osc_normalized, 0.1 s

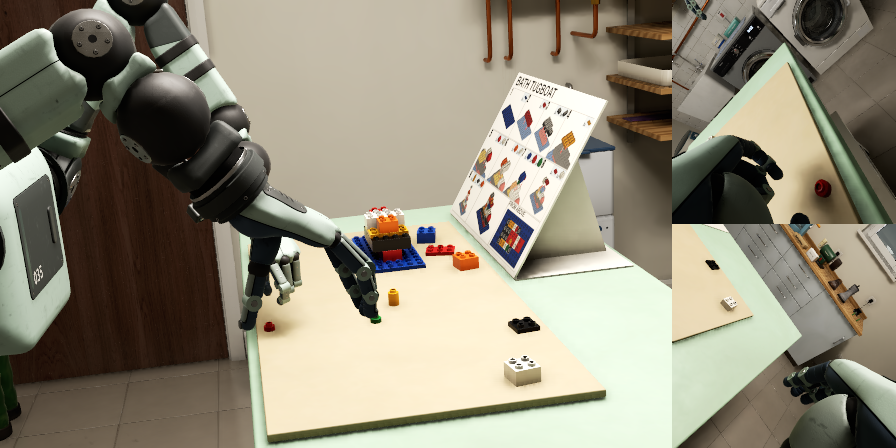R 463 -372 213, 0 0 -100, 98 21 0, 81, tips 13 -10 103, 18 89 104, 3 89 105, -11 90 102. L 401 106 49, 0 0 -100, -41 91 0, 23, tips 14 -15 91, 13 -63 91, 6 -37 62, -8 -34 55. Base. Camera 496 -1109 490, 0 96 -27, 100 -2 -8

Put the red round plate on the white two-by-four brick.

[0.000, 0.000, 0.000, 0.000, 0.000, 0.000, -1.00, 0.000, 0.000, 0.000, 0.000, 0.000, 0.000, 0.000, 0.000, 0.000, 0.000, 0.000, 0.000, -0.012, -0.022, -0.038, 0.000, 0.000, 0.000, 0.43, 0.000, 0.000, 0.000, 0.000, 0.000, 0.000, 0.000, 0.000, 0.000, 0.000, 0.000, 0.000, 0.000, 0.000, 0.000]
